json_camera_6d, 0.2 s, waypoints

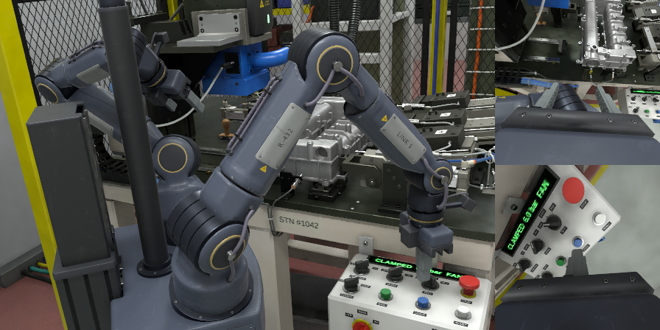R 355 220 1000, 9 93 35, 27 32 -91, 0. L -146 -137 1161, 42 42 80, 85 11 -51, 72. Camera 1451, -9 -93 -35
{"right": {"position": [0.355, 0.220, 1.000], "rotation": [0.960, -0.174, 0.220, 0.266, 0.318, -0.910], "gripper": 0.000}, "left": {"position": [-0.146, -0.137, 1.161], "rotation": [0.305, -0.901, 0.308, 0.853, 0.115, -0.510], "gripper": 0.072}}

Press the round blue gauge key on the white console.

{"right": {"position": [0.356, 0.227, 1.002], "rotation": [0.960, -0.174, 0.220, 0.266, 0.318, -0.910], "gripper": 0.000}, "left": {"position": [-0.146, -0.137, 1.161], "rotation": [0.305, -0.901, 0.309, 0.853, 0.114, -0.510], "gripper": 0.072}}
